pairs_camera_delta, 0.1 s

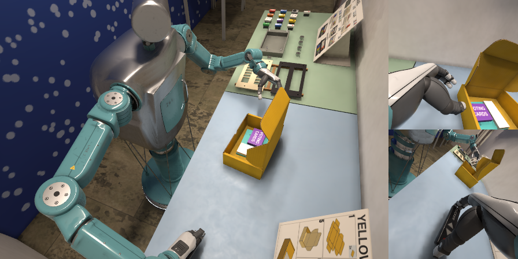R -22 379 688, 12 64 76, 61 -65 46, 96, tips 15 -14 122, 21 108 123, 4 108 124. L 324 -138 969, -22 97 -11, -94 -18 30, 50, tips 15 -14 124, 21 -79 126, 4 -79 125. Base. Camera 1590, -11 -65 -75

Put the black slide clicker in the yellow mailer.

R: position x=+12 y=-34 z=+1 rotation rx=+0.3 ry=+2.1 rz=+2.8 grip=-3 thumb thumb_x=+0 thumb_y=+19 thumb_z=+4 index index_x=-1 index_y=-13 index_z=+4 middle middle_x=+0 middle_y=-5 middle_z=+1 | L: position x=+0 y=+0 z=+0 grip=-1 thumb thumb_x=+0 thumb_y=+0 thumb_z=+0 index index_x=+0 index_y=+1 index_z=-1 middle middle_x=+1 middle_y=+0 middle_z=+0
